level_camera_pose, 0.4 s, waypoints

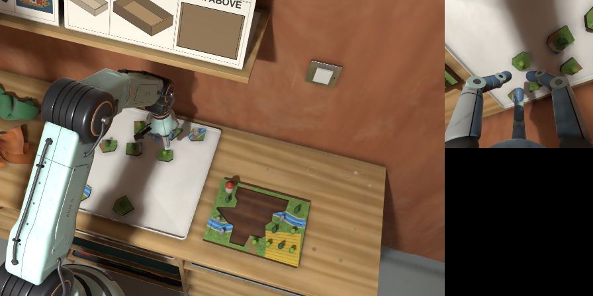R -138 1088 686, 0 100 -1, -30 1 95, 30, tips 0 -23 146, 20 11 146, -20 12 146. Base. Camera 1200, 4 85 52, 100 -4 0
R465772421500600499470501595030t500500500i500500500m500500500 B500500500

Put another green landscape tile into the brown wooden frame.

R447774441500600500425500567030t500499500
